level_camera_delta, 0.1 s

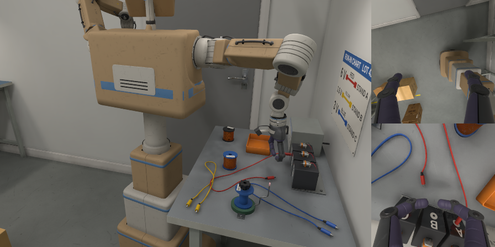R 346 528 899, 6 100 1, -6 0 100, 16, tips 0 -17 130, 0 16 130. L -321 281 1548, 0 100 0, 89 0 -46, 126, tips 0 75 146, 0 -74 147. Base. Camera 604, 0 39 92, 100 1 0

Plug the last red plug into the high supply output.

R479521473500484500501t500500500i500500500 L500500501 B500500500
